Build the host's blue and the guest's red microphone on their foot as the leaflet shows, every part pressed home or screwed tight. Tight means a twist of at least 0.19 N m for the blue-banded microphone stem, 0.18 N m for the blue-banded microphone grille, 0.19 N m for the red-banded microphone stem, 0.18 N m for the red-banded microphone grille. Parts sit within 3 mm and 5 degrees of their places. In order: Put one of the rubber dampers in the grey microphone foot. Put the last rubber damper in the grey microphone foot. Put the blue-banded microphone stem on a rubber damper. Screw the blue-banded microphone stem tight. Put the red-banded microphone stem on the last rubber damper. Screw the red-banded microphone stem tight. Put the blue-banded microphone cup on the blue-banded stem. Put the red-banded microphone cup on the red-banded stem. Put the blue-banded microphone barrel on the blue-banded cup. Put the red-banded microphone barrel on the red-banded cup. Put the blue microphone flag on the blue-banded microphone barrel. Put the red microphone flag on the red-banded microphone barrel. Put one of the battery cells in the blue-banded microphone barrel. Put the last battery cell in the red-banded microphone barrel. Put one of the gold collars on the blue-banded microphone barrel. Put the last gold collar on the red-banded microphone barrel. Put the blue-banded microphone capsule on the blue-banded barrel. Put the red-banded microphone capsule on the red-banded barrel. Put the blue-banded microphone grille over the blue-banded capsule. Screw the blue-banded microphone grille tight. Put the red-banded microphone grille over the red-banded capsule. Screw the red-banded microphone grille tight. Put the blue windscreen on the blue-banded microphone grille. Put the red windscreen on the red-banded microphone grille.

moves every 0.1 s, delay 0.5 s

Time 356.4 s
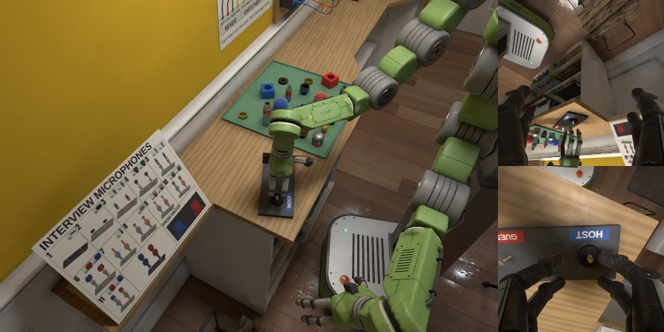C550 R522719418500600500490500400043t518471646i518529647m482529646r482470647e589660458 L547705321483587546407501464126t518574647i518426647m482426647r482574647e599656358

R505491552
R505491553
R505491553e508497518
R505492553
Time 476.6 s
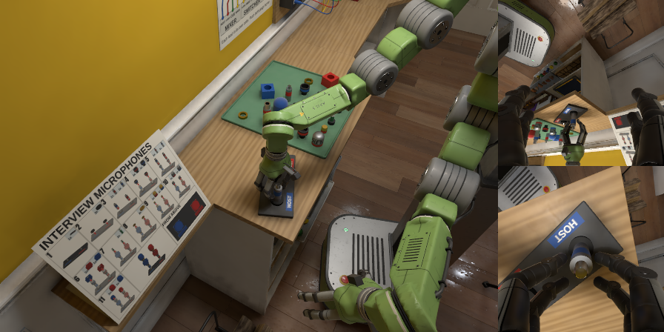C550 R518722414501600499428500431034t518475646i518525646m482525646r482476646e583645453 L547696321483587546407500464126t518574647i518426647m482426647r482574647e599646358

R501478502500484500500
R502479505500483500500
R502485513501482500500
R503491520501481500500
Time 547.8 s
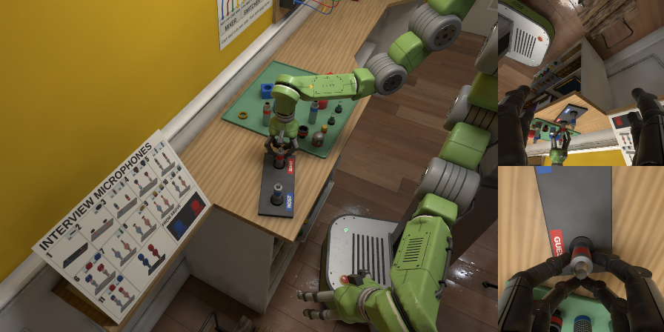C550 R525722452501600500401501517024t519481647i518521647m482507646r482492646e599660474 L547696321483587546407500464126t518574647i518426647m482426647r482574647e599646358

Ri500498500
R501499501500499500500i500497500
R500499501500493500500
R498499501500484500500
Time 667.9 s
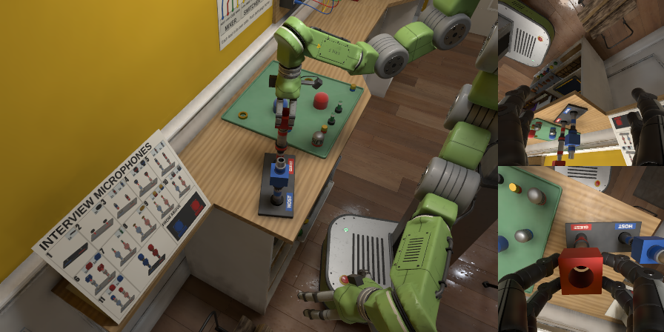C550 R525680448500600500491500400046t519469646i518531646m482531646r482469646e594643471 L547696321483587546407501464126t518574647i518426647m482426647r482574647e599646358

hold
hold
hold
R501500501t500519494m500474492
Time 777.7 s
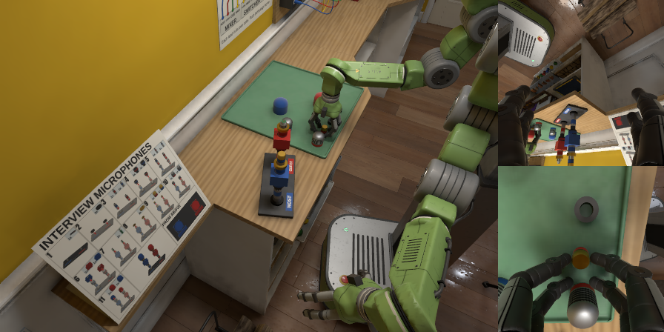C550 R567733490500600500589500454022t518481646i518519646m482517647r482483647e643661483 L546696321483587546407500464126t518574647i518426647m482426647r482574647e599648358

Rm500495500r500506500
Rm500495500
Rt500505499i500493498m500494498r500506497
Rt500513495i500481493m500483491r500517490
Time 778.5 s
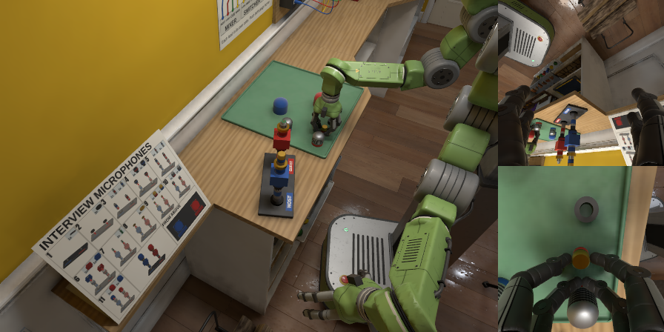C550 R567733490500600500589500454022t518481647i518519647m482508647r482494648e642661483 L546696321483587546407500464126t518574647i518426647m482426647r482574647e599648358

Rm500471482
Rt500520491m500471482
hold
hold
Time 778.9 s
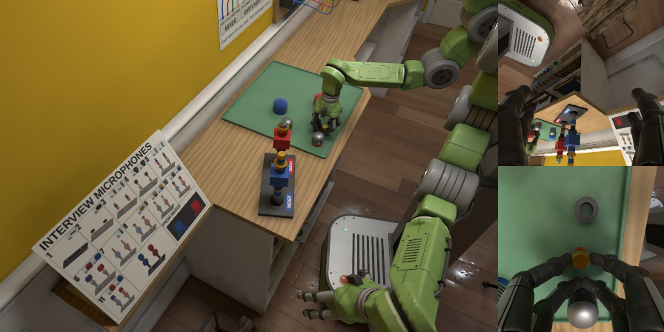C550 R567733490500600500589500454018t518483646i518517646m482506647r482495647e643661483 L546696321483587546407500464126t518574647i518426647m482426647r482574647e599648358

R501497501
R501493501
R501487500
R501481500
R501474501
R500468500
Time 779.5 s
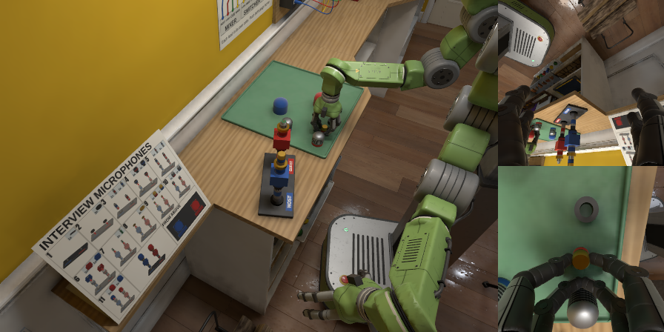C550 R567732490500600500589500454016t518484646i518516646m482506646r482496646e643661483 L546696321483587546407500464126t518574647i518426647m482426647r482574647e599648358

R496463496
R491460490
R483461482
R476464477
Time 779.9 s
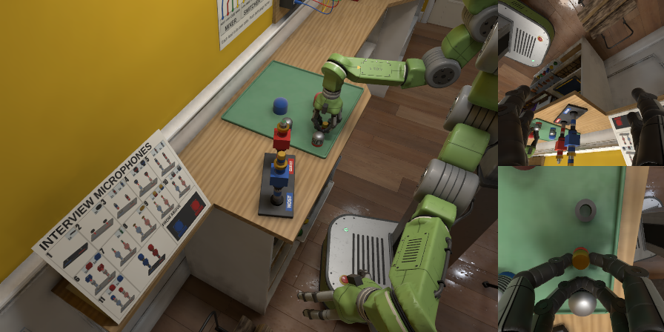C550 R567726490500600500589500454016t518484646i518516646m482506646r482496646e643659483 L546696321483587546407500464126t518574647i518426647m482426647r482574647e599648358

R474465474
R474465474
R475466474
R475466474
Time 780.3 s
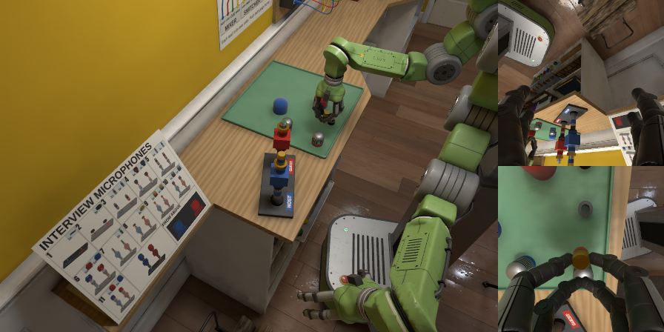C550 R564710486500600500589500453016t518484646i518516646m482506646r482496646e639656483 L547696321483587546407500464126t518574647i518426647m482426647r482574647e599648358

R475465474e468477492 Le500501500
R475465474
R474468473
R472474472
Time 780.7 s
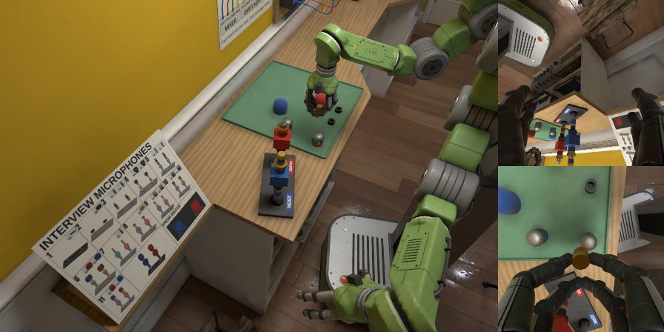C550 R553695475500600501589500453016t518484646i518516646m482506646r482496646e625651482 L546696321483587546407501464126t518574647i518426647m482426647r482574647e599648358

R470482471
R469489471
R473495474
R478500479
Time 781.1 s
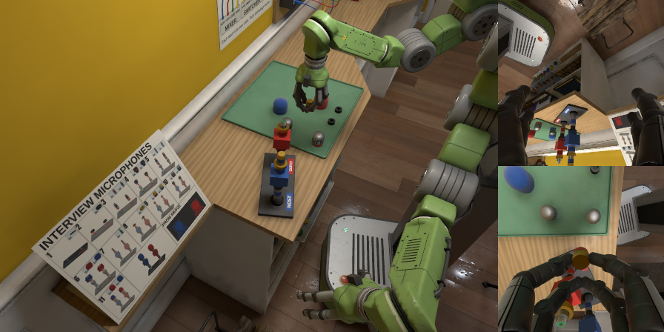C550 R542680463501600501589500453016t518484646i518516646m482506646r482496646e611641478 L546696321483587546407500464126t518574647i518426647m482426647r482574647e599648358

R487507487
R494511494
R499510499
R501506501
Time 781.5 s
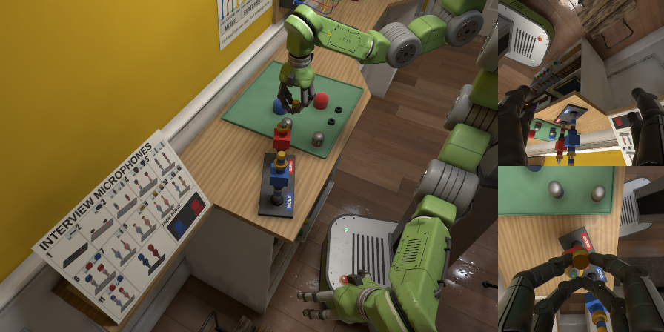C550 R528673450501600501589499454016t518484646i518516646m482506646r482496646e596635471 L546696321483587546407500464126t518574647i518426647m482426647r482574647e599648358

hold
hold
hold
R502501501
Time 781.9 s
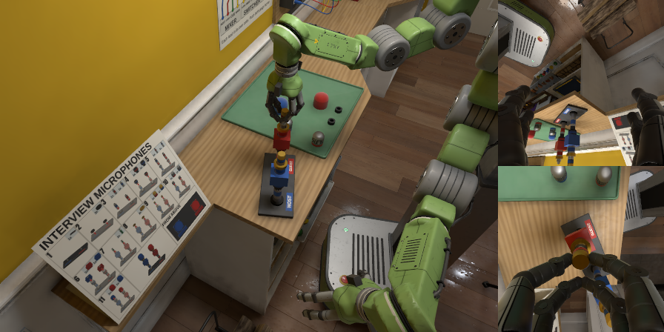C550 R523677445501600501589499454016t518484646i518516646m482506646r482496646e592637469 L546696321483587546407500464126t518574647i518426647m482426647r482574647e599648358

R502501501
R501501500
R501502500
hold
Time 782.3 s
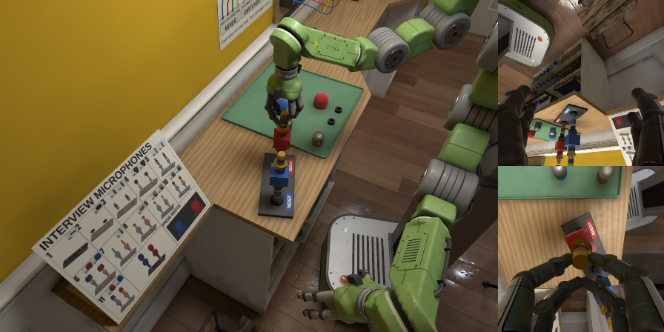C550 R523678445500600500589500454016t518484646i518516646m482506646r482496646e592638469 L546696321483587546407500464126t518574647i518426647m482426647r482574647e599648358

R501501501
R501501501
R501501501
R502501501
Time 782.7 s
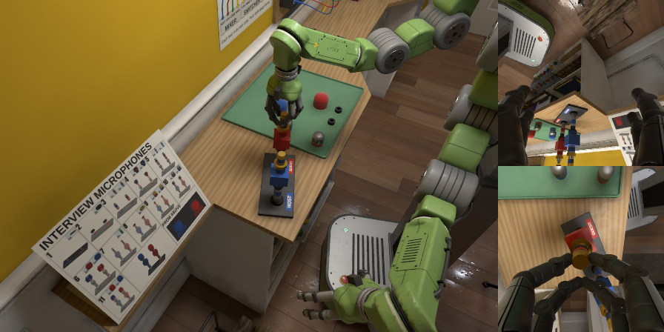C550 R523679445501600500589500453016t518484646i518516646m482506646r482496646e592638469 L546696321483587546407500464126t518574647i518426647m482426647r482574647e599648358

R502501501
R502502501
R501503501
R501503501
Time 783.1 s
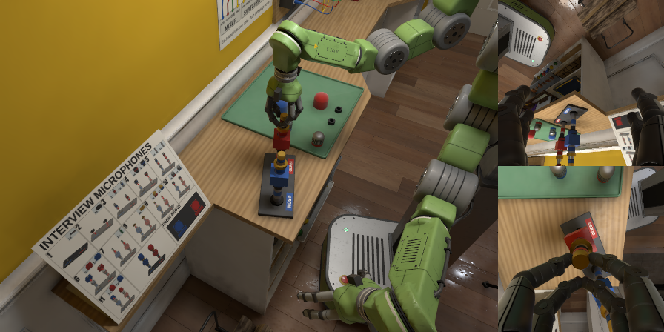C550 R522680445500600500589500454016t518484646i518516646m482506646r482496646e592639469 L546696321483587546407500464126t518574647i518426647m482426647r482574647e599648358

R501502501
hold
R502501501
R502501501
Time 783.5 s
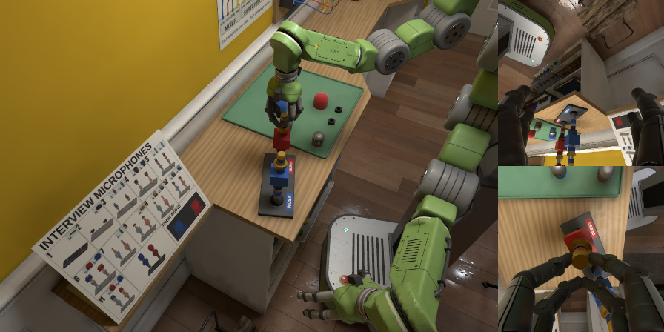C550 R523680445501600500589500454016t518484646i518516646m482506646r482496646e592639469 L547696321483587546407500464126t518574647i518426647m482426647r482574647e599648358

hold
R501502501
R501503501
hold
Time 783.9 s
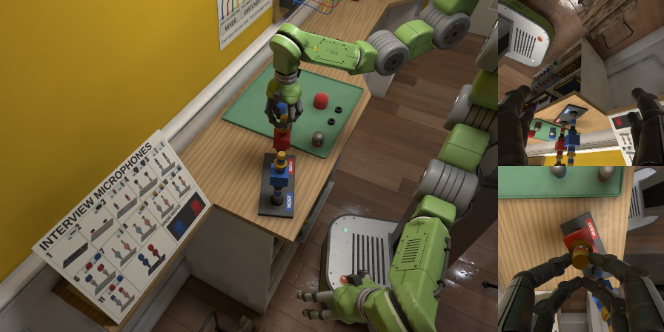C550 R523681445500600500589500454016t518484646i518516646m482506646r482496646e593640469 L546696321483587546407500464126t518574647i518426647m482426647r482574647e599648358

R501503501
hold
hold
R501504501
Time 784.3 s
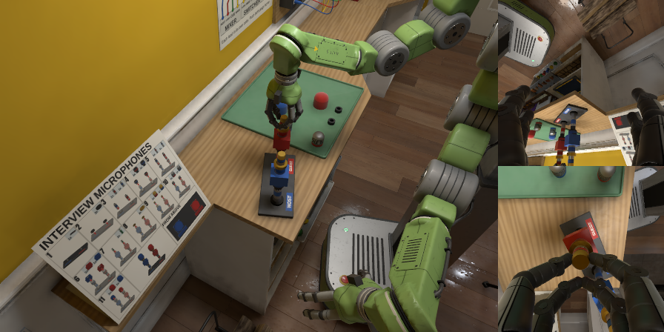C550 R523682445500600500589500453016t518484646i518516646m482506646r482496646e592640469 L547696321483587546407500464126t518574647i518426647m482426647r482574647e599648358

hold
R501500501
hold
R501500501
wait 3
R501499501
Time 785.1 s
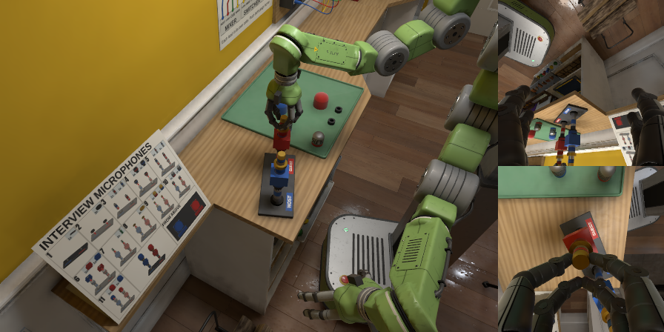C550 R523682445500600500588500453016t518484646i518517646m482506646r482496646e592640469 L547696321483587546407500464126t518574647i518426647m482426647r482574647e599648358

R501498501
R501497501
hold
R501497501
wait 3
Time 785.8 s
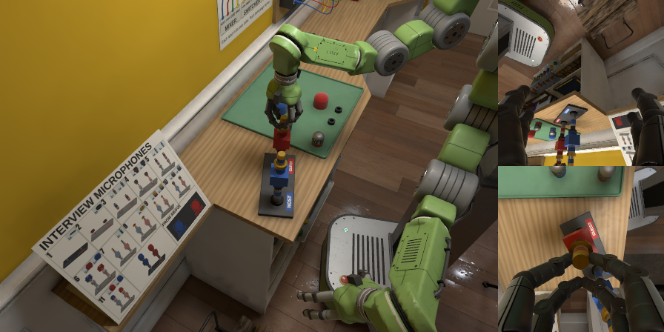C550 R523682445501600500589500454016t518484646i518517646m482506646r482496646e592640469 L546696321483587546407500464126t518574647i518426647m482426647r482574647e599648358

R501497501
hold
hold
R502499501
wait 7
Rt500514494i500480491m500479488r500522488
Rt500504498i500494498m500493497r500507497
Rt500499500i500501500m500501500r500499500
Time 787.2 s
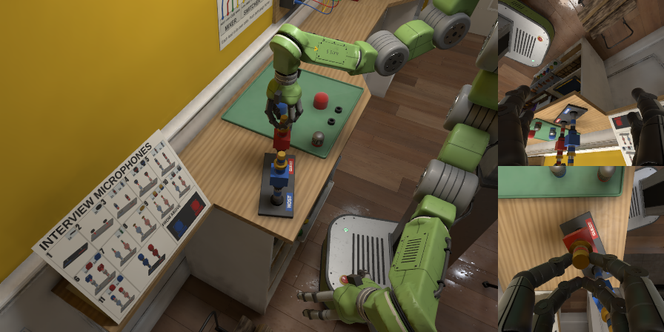C550 R523681445500600500589500454020t518483646i518518647m482507647r482494647e593640469 L546696321483587546407500464126t518574647i518426647m482426647r482574647e599648358

Rt500499500i500501500m500501500r500499500
Rt500498500i500501500m500501500r500498500
Rt500498500i500502500m500502500
Rt500494500i500506500m500508500r500493500
Rt500489500i500511500m500518500r500482500
Rt500487500i500513500m500520500r500478500
Rt500492500i500509500
Rt500498500i500503500
Ri500499500m500504500
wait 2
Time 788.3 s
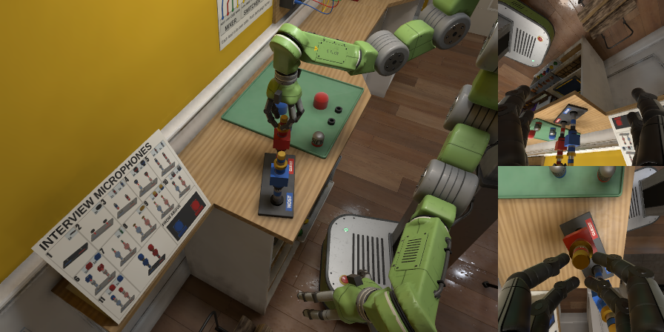C550 R523681445500600500589500454037t518474646i518526647m482519647r482483647e593640469 L546696321483587546407500464126t518574647i518426647m482426647r482574647e599648358

R501496501
R501492501
R501488501
R501485501
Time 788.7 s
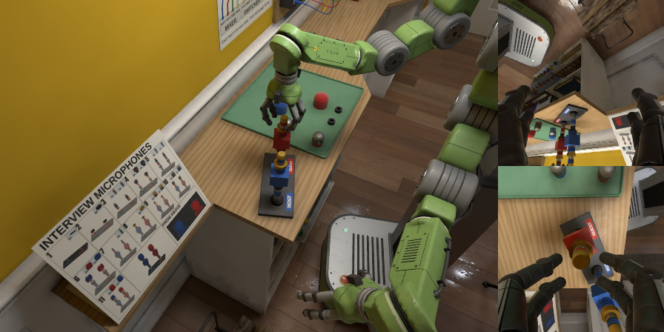C550 R523681445500600500589500454046t518469646i518531647m482530647r482470647e593640469 L546696321483587546407500464126t518574647i518426647m482426647r482574647e599648358

R501480501
R502479504500498500500
R504484515500495500500
R506492526500492500500
R508499532500488500500
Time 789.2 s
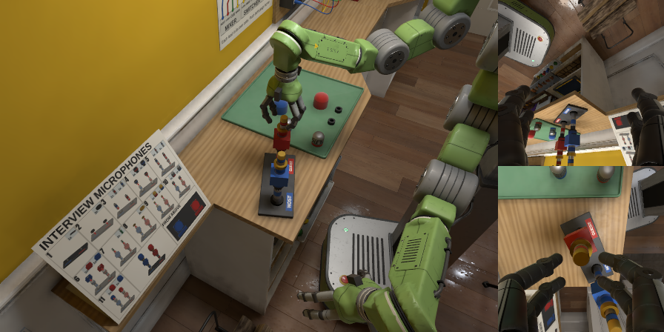C550 R523678445500600500589500454046t518469646i518531647m482531647r482470647e592637469 L546696321483587546407500464126t518574647i518426647m482426647r482574647e599648358

R508503534500485500500
R508506533500483500500
R507509532501482500500
R507514530501482500500
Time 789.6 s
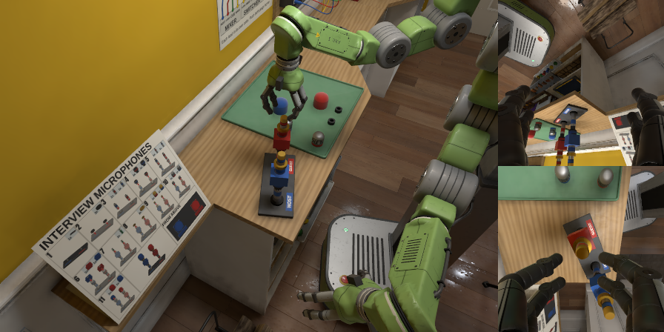C550 R523671449500600500591500458046t518469646i518531647m482531647r482470647e594633471 L546696321483587546407501464126t518574647i518426647m482426647r482574647e599648358

R506518528500482500500
R506522525500482500500
R507524523501482500500
R507525522501482500500
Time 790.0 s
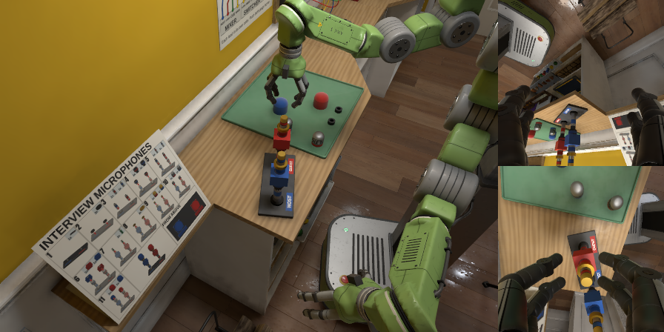C550 R526672463500600500598500480046t518469646i518531647m482531647r482470647e599634477 L546696321483587546407500464126t518574647i518426647m482426647r482574647e599648358

R506526521500482500500
R505526520500482500500
R506527520500483500500
R506527520500483501500
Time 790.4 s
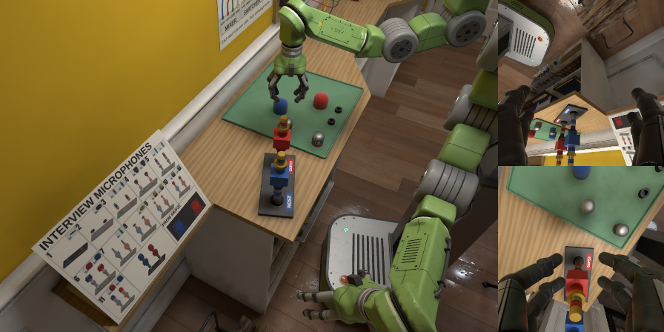C550 R528681474500600500600500507046t518469646i518531647m482531647r482470647e603638481 L546696321483587546407501464126t518574647i518426647m482426647r482574647e599648358

R506526520500482501500
R506526520500482501500
R506527520500482501500
R506529517500482500500
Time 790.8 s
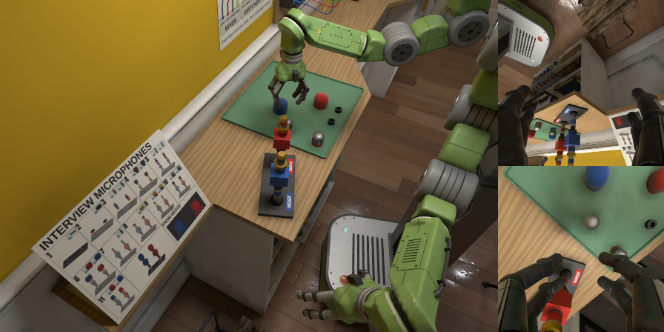C550 R530692483501600500594499534046t518469646i518531647m482531647r482470647e606642484 L546696321483587546407500464126t518574647i518426647m482426647r482574647e599648358

R505530513501482500500
R503530509501482501500
R501529506500483501500
R501526503500486501500
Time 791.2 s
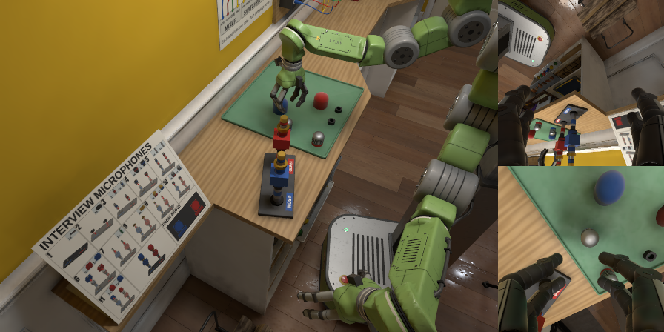C550 R532704492500600500582500558046t518469646i518531647m482531647r482470647e609646486 L546696321483587546407500464126t518574647i518426647m482426647r482574647e599648358

R501523501500489501500
R502518500500493501500
R501513501500497501500
R501509501
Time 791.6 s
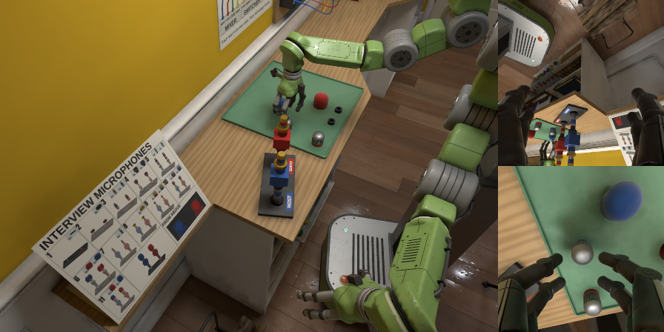C550 R533718496501600500563499578046t518469646i518531647m482531647r482470647e609649487 L546696321483587546407500464126t518574647i518426647m482426647r482574647e599648358

R502506500500500500500
hold
hold
hold
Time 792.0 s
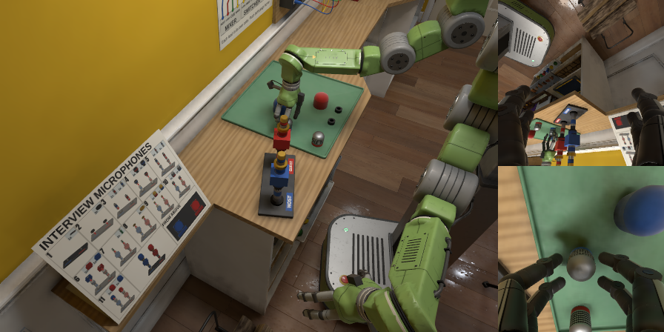C550 R533727497500600500551500586046t518469646i518531647m482531647r482470647e608651487 L546696321483587546407500464126t518574647i518426647m482426647r482574647e599648358

R501501501
R501503501
R501504501
R501504501
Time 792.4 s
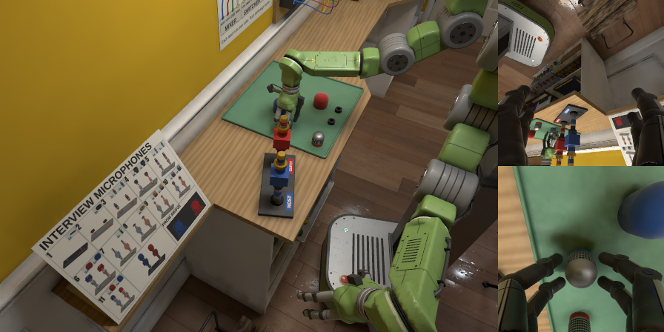C550 R533729497500600500551500586046t518469646i518531647m482531647r482470647e608652487 L546696321483587546407500464126t518574647i518426647m482426647r482574647e599648358

hold
hold
R501500501
hold
hold
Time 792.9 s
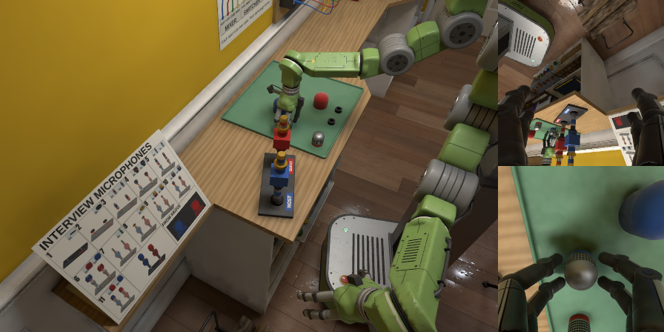C550 R533731497500600500551500586046t518469646i518531647m482531647r482470647e608652487 L546696321483587546407500464126t518574647i518426647m482426647r482574647e599648358

Rt500505500i500495500m500494500r500506500
hold
Rt500505500i500495500m500494500r500506500
Rt500505500i500495500m500494500r500506500
Rt500505500i500495500m500494500r500506500
Rt500505500i500495500m500494500r500506500
Rt500505500i500495500m500494500r500506500
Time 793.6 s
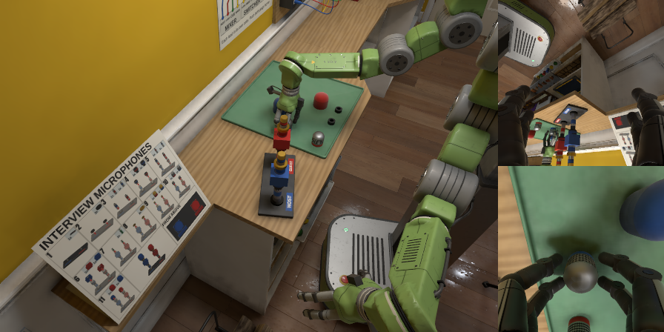C550 R533731497500600500551500586041t518472646i518529647m482528647r482472647e608652487 L546696321483587546407500464126t518574647i518426647m482426647r482574647e599648358

Rt500505500i500495500m500497499r500506499
Rt500501500i500498500m500497499r500503499
Rt500508497i500487496m500486495r500514495
Rt500515493i500476490m500475489r500524489
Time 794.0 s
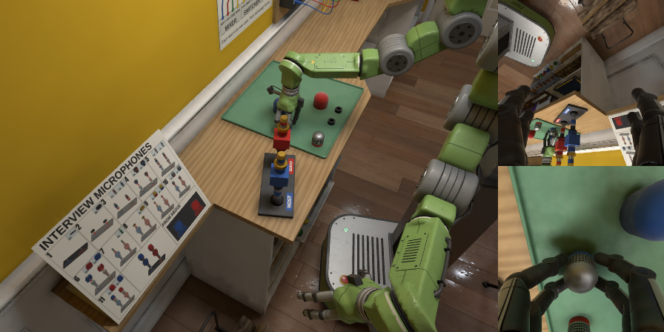C550 R533731497500600500551500586029t518478646i518523647m482521647r482479647e608652487 L546696321483587546407500464126t518574647i518426647m482426647r482574647e599648358

Rt500520491i500470486m500469485r500530485
Ri500472486m500471486
hold
Ri500473487m500473487
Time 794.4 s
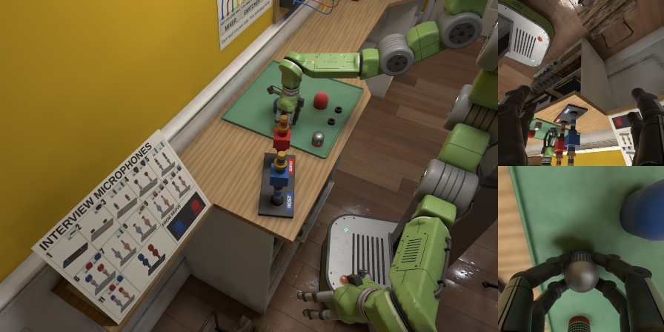C550 R533731497500600500551500586025t518480647i518521647m482520647r482482647e608652487 L546696321483587546407500464126t518574647i518426647m482426647r482574647e599648358

hold
hold
R500497501
R500494501
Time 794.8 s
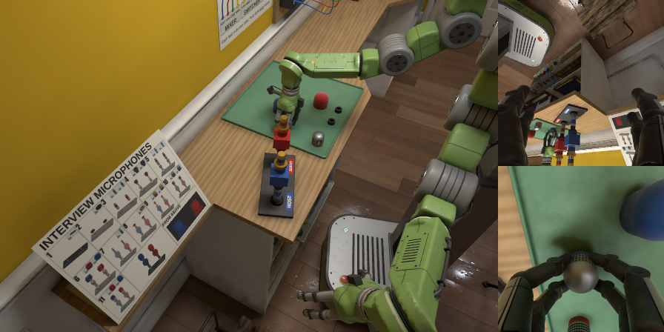C550 R533731497500600500551500586020t519482646i518518646m482516646r482483646e608652487 L546696321483587546407500464126t518574647i518426647m482426647r482574647e599648358

R501489501
R502485500500499500500
R501479500500497500500
R500474498500496500500
R500469494499492500500
R500467489499488500500
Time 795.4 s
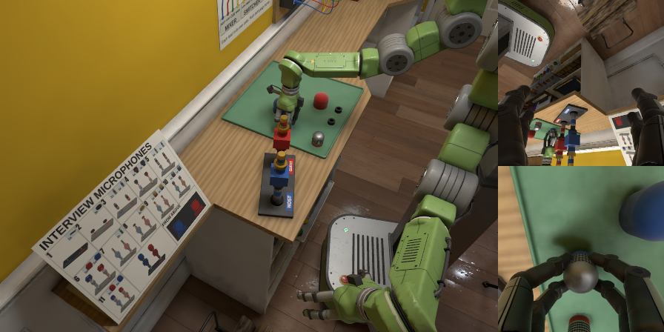C550 R533730497500600501551500586019t519482646i518518646m482516646r482483646e608652487 L546696321483587546407500464126t518574647i518426647m482426647r482574647e599648358

R499465485500485499500
R499464484500483499500
R499463484500481499500
R499463484500481500500
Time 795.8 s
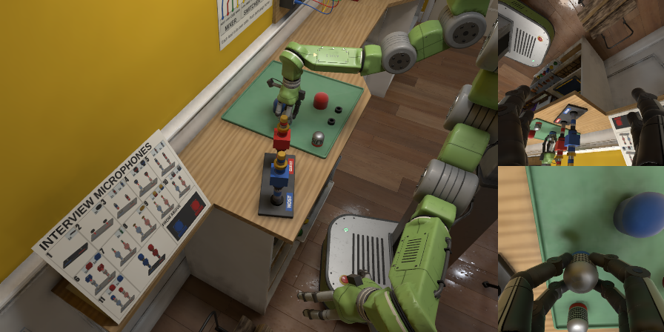C550 R533720496499600501547500588019t519483646i518518646m482516646r482483646e610649486 L546696321483587546407500464126t518574647i518426647m482426647r482574647e599648358

R499463483500481500500
R499463482500482499500
R499463483500482499500
R499463482499481499500
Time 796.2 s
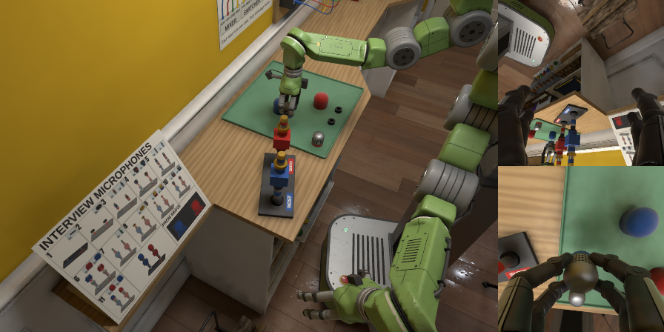C550 R532705490499600500525500597019t519483646i518518646m482516646r482483646e609644485 L546696321483587546407501464126t518574647i518426647m482426647r482574647e599648358

R499464481499481499500
R499465480500482500500
R498470476500482500500e490485492
R497476471500482499500
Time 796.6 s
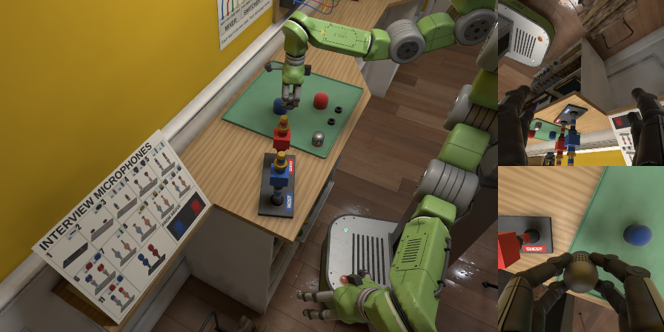C550 R531689482499600501498499600019t519483646i518518646m482516646r482484646e608636483 L546696321483587546407500464126t518574647i518426647m482426647r482574647e599648358

R495483466500482499500
R495490463499482500500
R495495461499481500500i501473487m501474487r501529485
R495497461499481500500i501473487m501474487r501529485
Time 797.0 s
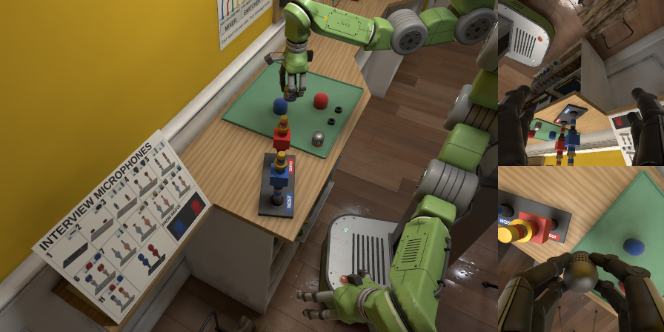C550 R530674473499600500470499595019t519483646i518518646m482516646r482484646e605628480 L546696321483587546407500464126t518574647i518426647m482426647r482574647e599648358

R495497461499482501500i501473487m501474487r501528486
R495498462499482501500i501473487m501474488r501528486
R495499462500482501500i502473487m502474488r502528486
R495499461499482500500i502473487m502474488r502528486e487485482 Le499501499
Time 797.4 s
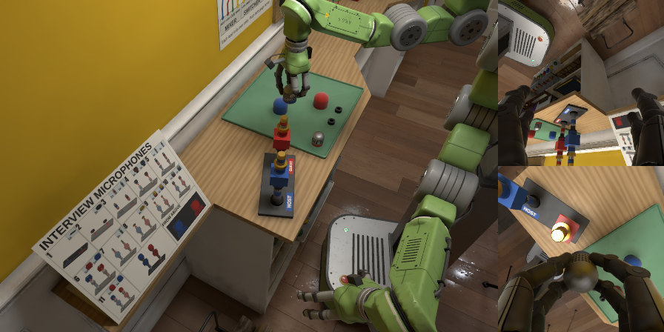C550 R528668457500600500445500584019t519483646i518518646m482516646r482484646e600624474 L546696321483587546407500464126t518574647i518426647m482426647r482574647e599648358

R494498461499482500500i502473487m502474488r502528486
R494498461499483501500t498518492i502473487m502474488r502528486
R495499463499486501500i502473487m502474488r502528486
R496499466499489501500i502473487m502474488r502528486
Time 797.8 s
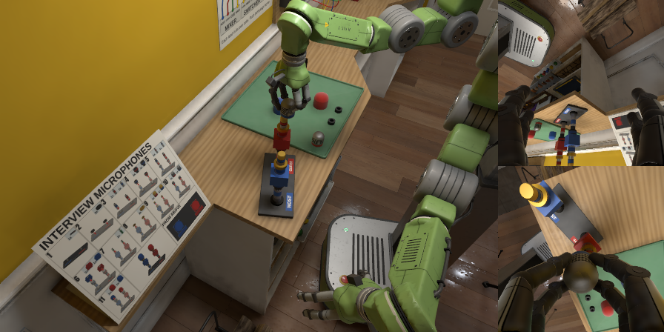C550 R525667440500600500424500565019t519483646i518518646m482516646r482484646e595621467 L546696321483587546407500464126t518574647i518426647m482426647r482574647e599648358

R497502473499493501500i502473487m502474488r502528486
R498507480499497501500i502473487m502474488r502528486
R499511489i502473487m502474488r502528486
R500512497i502473487m502474488r502528486e498512497
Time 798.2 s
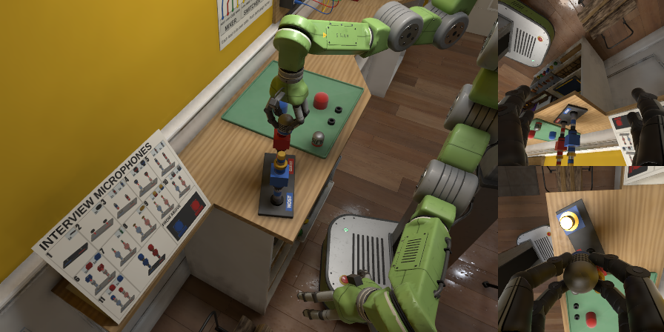C550 R522667422501600501410500543019t519483646i518518646m482516646r482484646e589614458 L546696321483587546407501464126t518574647i518426647m482426647r482574647e599648358

R501509501i502473487m502474488r502528486
R501505502i502473487m502474488r502528486
R501501501i502473487m502474488r502528486
Ri502473487m502474488r502528486
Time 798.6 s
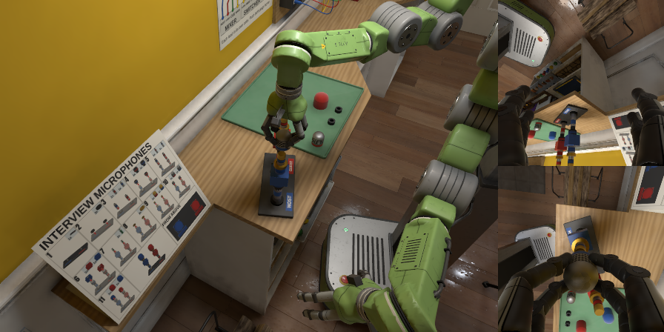C550 R520669411500600501406500535019t519483646i518518646m482516646r482484646e586613452 L546696321483587546407500464126t518574647i518426647m482426647r482574647e599648358

Ri502473487m502474488r502528486
Ri502473487m502474488r502528486
Ri502473487m502474488r502528486
R502500502i502473487m502474488r502528486
